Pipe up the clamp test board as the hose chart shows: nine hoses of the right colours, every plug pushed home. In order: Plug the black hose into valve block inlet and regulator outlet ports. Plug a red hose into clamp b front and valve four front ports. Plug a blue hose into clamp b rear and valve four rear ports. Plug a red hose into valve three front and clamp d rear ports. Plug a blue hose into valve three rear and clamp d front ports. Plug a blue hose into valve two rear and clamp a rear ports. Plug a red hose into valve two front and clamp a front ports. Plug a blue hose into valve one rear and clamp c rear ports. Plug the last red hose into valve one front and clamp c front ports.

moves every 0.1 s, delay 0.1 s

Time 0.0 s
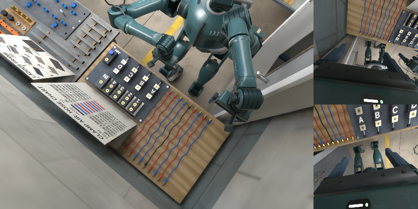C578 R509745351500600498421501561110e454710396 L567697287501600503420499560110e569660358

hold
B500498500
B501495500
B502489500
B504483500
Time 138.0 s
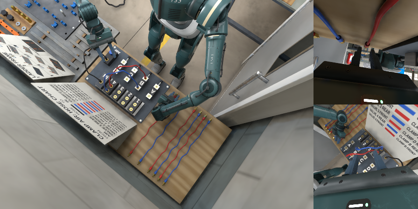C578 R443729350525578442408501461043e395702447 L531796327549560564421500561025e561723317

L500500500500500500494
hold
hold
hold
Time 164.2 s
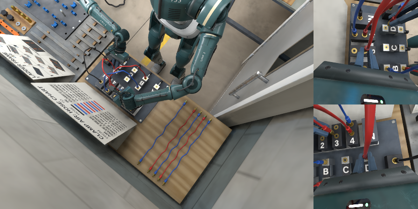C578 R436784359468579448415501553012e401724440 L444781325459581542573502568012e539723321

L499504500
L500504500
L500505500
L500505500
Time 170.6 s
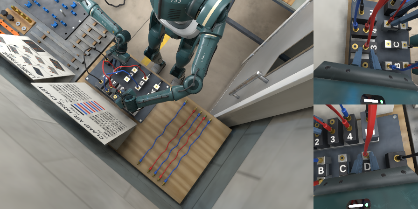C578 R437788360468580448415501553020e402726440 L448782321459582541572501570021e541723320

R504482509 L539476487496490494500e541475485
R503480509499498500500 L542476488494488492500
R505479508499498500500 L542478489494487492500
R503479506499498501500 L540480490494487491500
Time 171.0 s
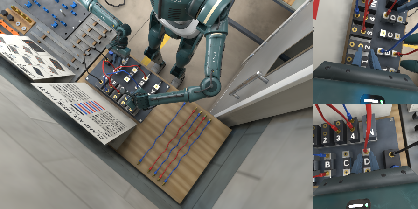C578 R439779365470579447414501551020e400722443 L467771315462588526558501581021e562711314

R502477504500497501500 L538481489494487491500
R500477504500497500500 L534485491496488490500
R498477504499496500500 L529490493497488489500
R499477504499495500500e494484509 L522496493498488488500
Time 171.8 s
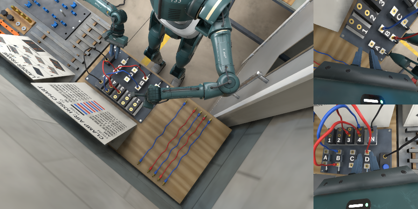C578 R440760367477578442408501539020e396712448 L489764310485598510526494596021e572701314

R498483497500492500500 L514500493500488488500
R498483496500492500500 L514502494500488488500
R499483496500492500500 L515502494500488487500
R499483496499492500500 L514501495500489487500
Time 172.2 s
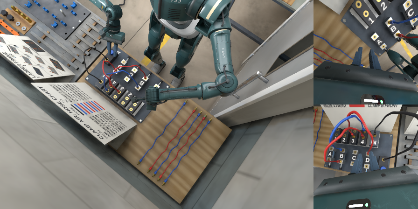C578 R439753366483578440404501528020e395707452 L496765307500600510507490599021e570699313

R498484497500492500500 L513501496499489488500
R498484497500492500500 L514502497499488488500
R498483497500492500500 L515501497500488488500
R499483497500492500500 L515501496500488488500
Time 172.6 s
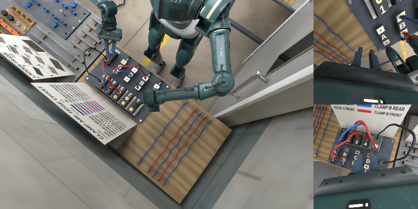C578 R439746365491578438401501516020e395703456 L502765306517598511488491599021e566698313

R500482497500492500500e500488505 L515502495500488488500
R500485497500492500500 L514502496500488488500
R500488496500492500504 L515501496500488488500
R501491495500493500500 L515502497500489488500
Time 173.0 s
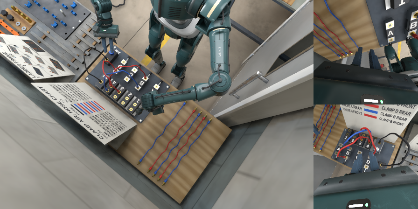C578 R439739363498578437400501504021e394699458 L509765305531594516469494595021e563696313

R502489493500492500503 L515502497500489488500
R502491492500492500500 L518506500502488488500
R502492491500492500503 L521510503504488489500
R502493490500492500500 L525514506506488490500
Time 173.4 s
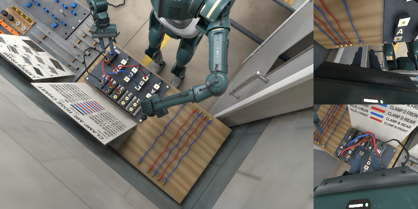C578 R440735360505578438400501493031e394698457 L516767305544586525453499588021e561698313

R503493490500492500503 L528517507507488490500
R503493490500492500500 L530520508507488491500
R503493491500492500504 L529520508507488491500
R503493491500492500500 L529520508507488491500
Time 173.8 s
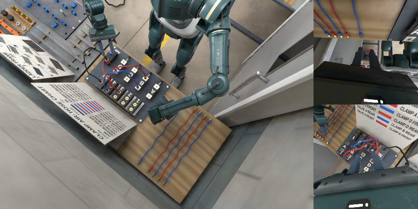C578 R441732356513578439402501481037e395697454 L528774308549577541438498578021e564703313

R503494490499492500503 L527520509508488491500
R502494490499492500500 L528524509508488491500
R502494492500492500500 L527529508507489491504
R502494493500493500500 L521532507504493494500e501518502
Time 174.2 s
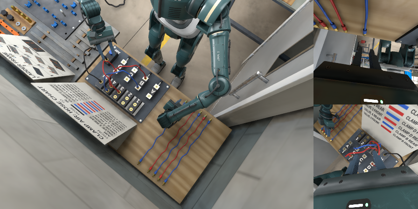C578 R443729352521578441405501467040e395696450 L542785313549562560423499564022e568713315

R502495494500494500503e501497494 L513531506502496497500
R501497496500496500500 L506523504
R500496497500498500500 L503515503
L502508502
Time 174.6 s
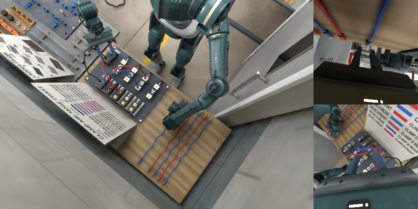C578 R443727350525578442408501462043e395695448 L545795315549560564421500561025e568717315

hold
L499500500500500500503
hold
L500500500500500500494
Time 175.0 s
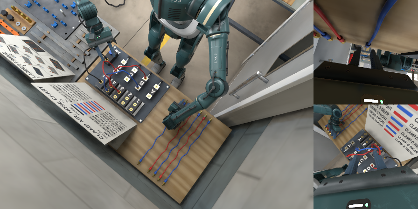C578 R443727350525578443408501461043e395695448 L545796316549560563421500561028e567718316

hold
hold
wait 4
L500501500
L499502501
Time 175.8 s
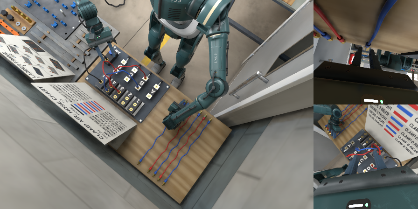C578 R443727350525578442408501462043e395695448 L545796316549560563421500561022e567718316

L499504501
L499505501
L500506500
L500505500
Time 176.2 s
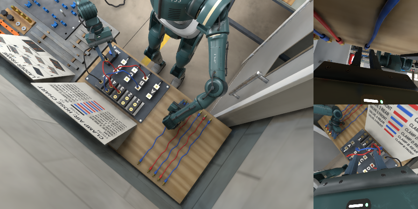C578 R443727350525578442408501462043e395695448 L545798316549560563421500561022e567719316

L500503500
L500502500
hold
hold
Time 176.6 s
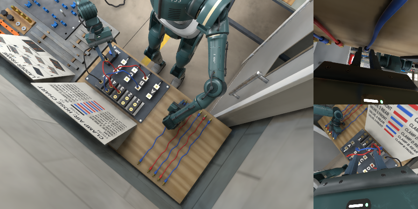C578 R443727350525578442408501462043e395695448 L545799316549560563421500561022e566720316

hold
L500500500500500500478
hold
hold
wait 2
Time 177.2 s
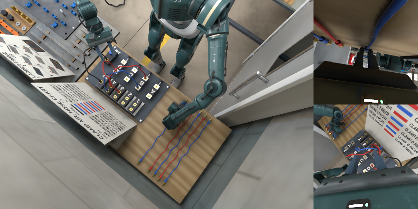C578 R443727350525578442408501462043e395695448 L545799316549560563421500561012e566720316

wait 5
L500498500
L500495499
L499491498
L497488497
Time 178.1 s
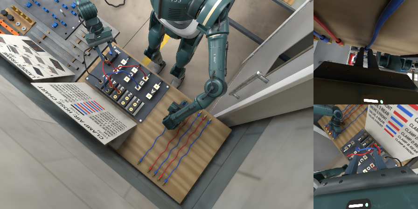C578 R443727350525578443408501462043e395695448 L545798316549560563421500561012e566720316

L495484495499500501500
L494480493498500502500
L494475491497500503500e506482496
L493472490496500503500
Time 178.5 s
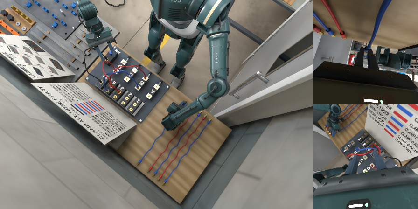C578 R443727350525578442408501462043e395695448 L543789313547563561421500561012e569714315

L490468488495500504500
L487466486495500504500
L486466484494500505500
L485466482493501506500
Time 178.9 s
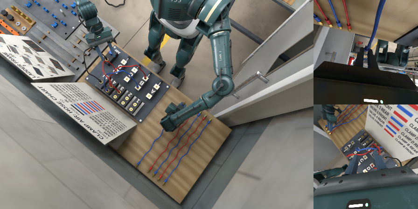C578 R443727350525578442408501462043e395695448 L539777307544570557421500561012e571708314

L486464481492500506500
L486462480491500507500e503477500
Re500500500 L485461479490500507500
L483459478490500508500e499477501
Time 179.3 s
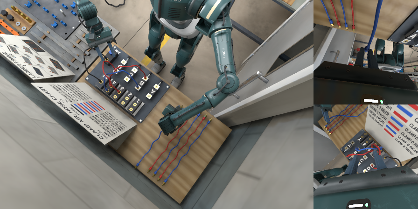C578 R443726350525578442408501462043e395695448 L533761299537580547421500561012e572700314

Re500504500 L483461479491500507500
L483460479491500507500
L485466482492500507500
L486469483492500506500
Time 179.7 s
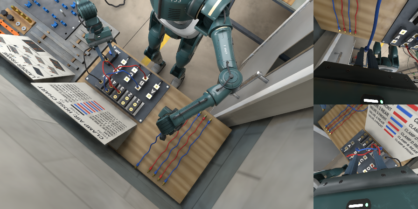C578 R443727350525578442408501462043e395695448 L525743289527590534421500561012e571689314

L487471484493500505500
L489473486493500505500
L491475488494500505500
L491476489495500504500
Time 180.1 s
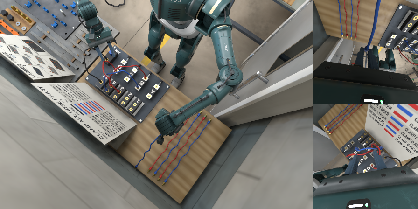C578 R443727350525578443408501462043e395695448 L521733283521594526421501561012e569685315

L492478490496500503500
L493481492496501503500
L496484494497500502500
L497486495497500502500
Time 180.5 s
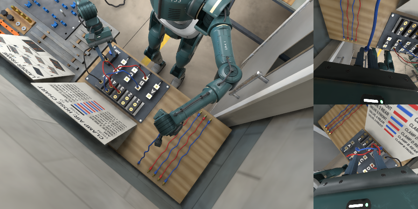C578 R443727350525578442408501462043e395695448 L518724279516597520421501562012e566681315

L497488497
L497488497498500501500
L497488497498500502500
L497488497498500502500
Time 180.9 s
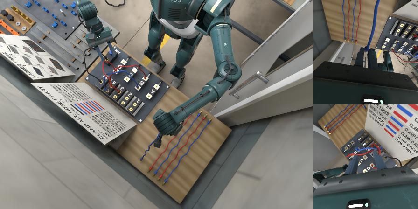C578 R443727350525578442408501462043e395695448 L517718278515597517421501561012e565679316

L497487497498500502500
L497487498498501502500
L497485500498501502500
L496483501497502502500
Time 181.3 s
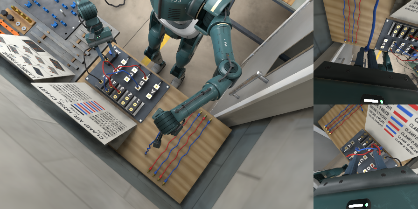C578 R443727350525578442408501462043e395695448 L515713277512598514422501562012e564677316

L495479503496502503500e502485506
L494477506496503504500
L493473508496504505500e505483507
L492471508495505505500
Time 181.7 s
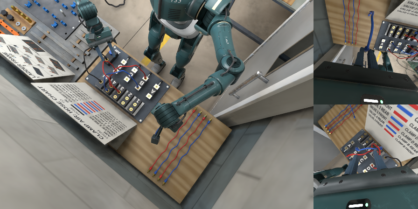C578 R443727350525578442408501462043e395696448 L513704278508599508424501565012e565672318

L490470510494506506500
L489470513494507507500
L489467517494507508500
L489465521494508508500
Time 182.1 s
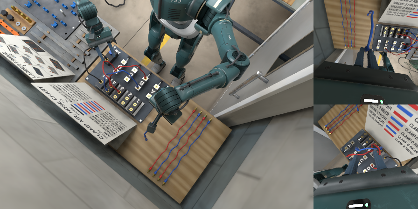C578 R443727350525578443408501462043e395696448 L509691283499600499430500572012e567666321

L488466525493509509500e510486508
L488470526494510509500
L488474527495510509500
L487478527495511509500
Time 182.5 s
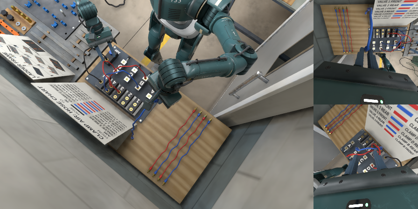C578 R443727350525578442408501462043e395696448 L503678293486599490441499580012e570661324

L488481528495511509500
L489482529496512510500
L489482530497512510500
L490483530497512509500e508496503
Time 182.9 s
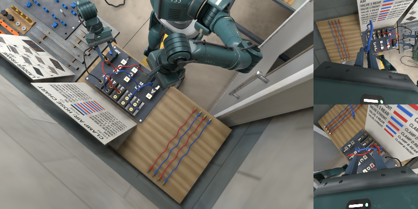C578 R443727350525578442408501462043e395696448 L497670305471595487455498589012e574659325

L489485531497512509500
L489487533497513509500
L489489532497512509500
L489489530497511509500
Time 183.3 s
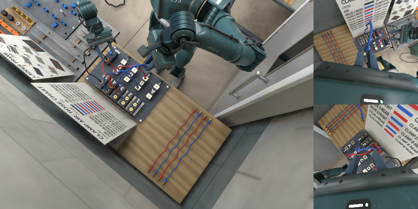C578 R443727350525578442408501462043e395696448 L492664318457589489472499596012e577658326

L490490526498510508500
L492491523498510506500
L494493520498508505500
L495494518499506505500
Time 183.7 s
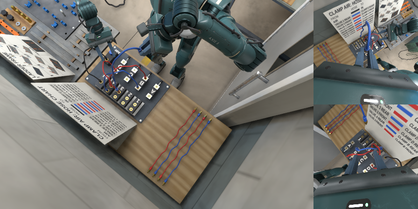C578 R443727350525578443408501462043e395696448 L488660328446584492487500599012e577658326

L495494515499505504500
L496495511499504503500
L497496508499503503500
L498498504500502502500
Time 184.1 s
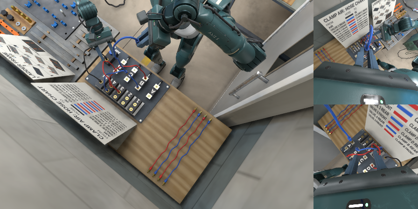C578 R443727350525578442408501462043e395696448 L485657334441581495493502600012e577658326

hold
hold
hold
L500500501
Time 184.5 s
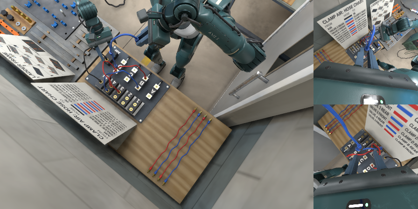C578 R443727350525578442408501462043e395696448 L485657335440580496495502600012e577658326

hold
hold
hold
hold
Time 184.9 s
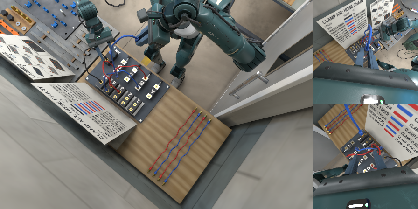C578 R443727350525578442408501462043e395696448 L485657335440580496495502600012e577658326

hold
hold
hold
hold
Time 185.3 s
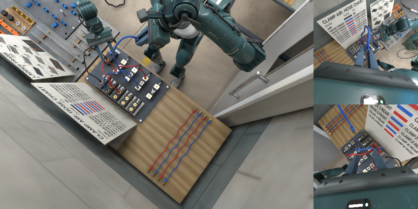C578 R443727350525578442408501462043e395696448 L485657335440580495495502600012e577658326

hold
hold
hold
hold
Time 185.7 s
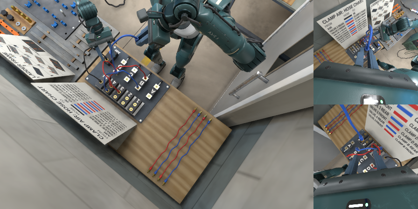C578 R443727350525578442408501462043e395696448 L485657335440580495495502600012e577658326

hold
hold
hold
hold
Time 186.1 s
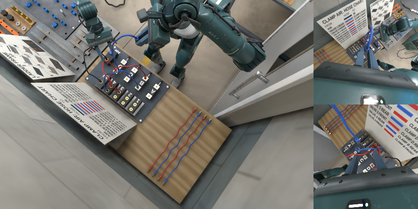C578 R443727350525578442408501462043e395696448 L485657335440580495495502600012e577658326

hold
hold
hold
hold
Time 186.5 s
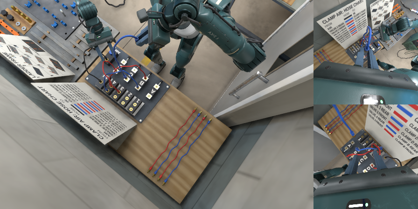C578 R443727350525578442408501462043e395696448 L485657335440580495495502600012e577658326

hold
hold
hold
hold
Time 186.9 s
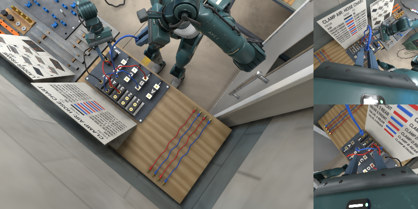C578 R443727350525578442408501462043e395696448 L485657335440580495495502600012e577658326

hold
hold
hold
hold
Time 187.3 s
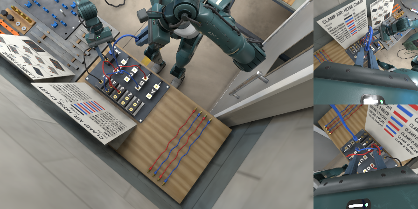C578 R443727350525578442408501462043e395696448 L485657335440580495495502600012e577658326

hold
hold
hold
hold
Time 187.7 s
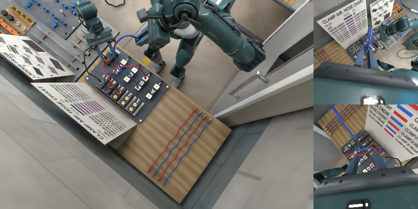C578 R443727350525578442408501462043e395696448 L485657335440580495495502600012e577658326

hold
hold
hold
hold
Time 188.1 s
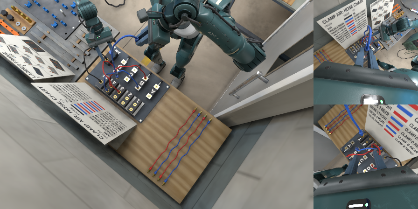C578 R443727350525578442408501462043e395696448 L485657335440580495495502600012e577658326

hold
hold
hold
hold
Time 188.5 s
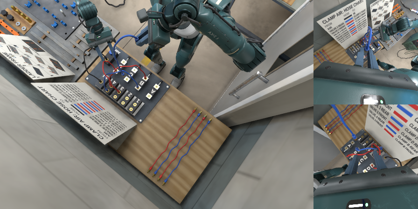C578 R443727350525578442408501462043e395696448 L485657335440580495495502600012e577658326

hold
hold
hold
hold
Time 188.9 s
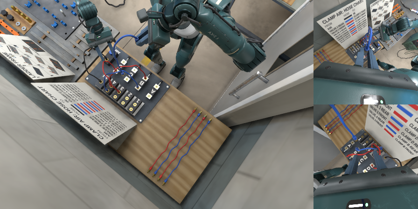C578 R443727350525578442408501462043e395696448 L485657335440580495495502600012e577658326

hold
hold
hold
hold
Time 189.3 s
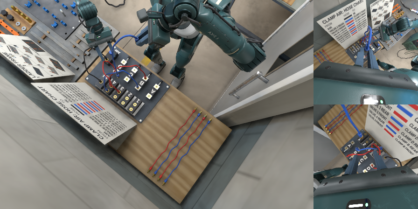C578 R443727350525578442408501462043e395696448 L485657335440580495495502600012e577658326

hold
hold
hold
hold
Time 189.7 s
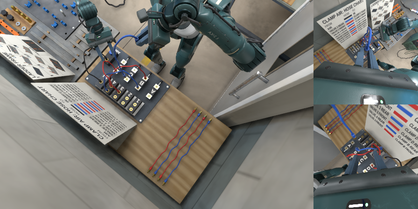C578 R443727350525578442408501462043e395696448 L485657335440580495495502600012e577658326

hold
hold
hold
hold
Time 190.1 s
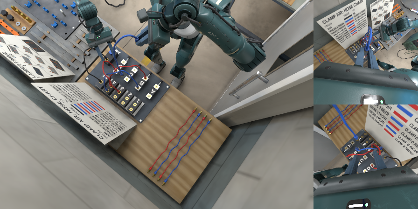C578 R443727350525578442408501462043e395696448 L485657335440580495495502600012e577658326

hold
hold
hold
hold
